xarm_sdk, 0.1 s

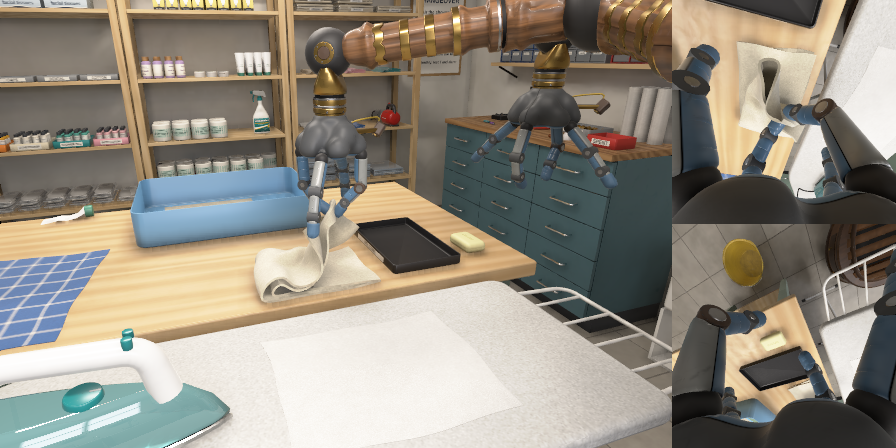R 678 -62 181, 0 0 -100, -34 94 0, 75, tips 0 -47 179, 146 0 157, 0 48 179, -145 0 158. L 720 373 148, 0 0 -100, -55 -83 0, 0, tips 0 12 176, 115 0 177, 1 -8 173, -115 0 177. Camera -67 622 424, 89 -29 -35, -32 -95 -2
right.set_servo_cartesian([677.7, -62.4, 181.1, 179.8, 0.1, -160.1])
right.set_gripper_position(328)
right.move_thumb(0.0, -47.4, 179.0)
right.move_index(145.9, 0.3, 157.5)
right.move_middle(0.5, 47.6, 178.5)
right.move_ring(-145.5, 0.0, 157.7)
left.set_servo_cartesian([720.2, 373.2, 148.0, -179.9, 0.1, -33.4])
left.set_gripper_position(2)
left.move_thumb(0.0, 12.1, 176.0)
left.move_index(114.8, -0.1, 176.8)
left.move_middle(0.8, -7.9, 173.4)
left.move_ring(-114.9, -0.4, 176.7)

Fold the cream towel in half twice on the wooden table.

right.set_servo_cartesian([677.8, -61.8, 181.3, 179.9, 0.1, -160.1])
right.set_gripper_position(326)
right.move_thumb(0.0, -45.8, 179.0)
right.move_index(145.6, 0.3, 157.9)
right.move_middle(0.4, 47.8, 178.5)
right.move_ring(-145.8, 0.0, 157.5)
left.set_servo_cartesian([719.2, 400.5, 166.9, -179.9, 0.2, -24.4])
left.set_gripper_position(0)
left.move_thumb(0.0, -3.5, 165.8)
left.move_index(114.9, -0.1, 176.8)
left.move_middle(-0.4, 12.2, 159.3)
left.move_ring(-115.7, -0.4, 176.7)
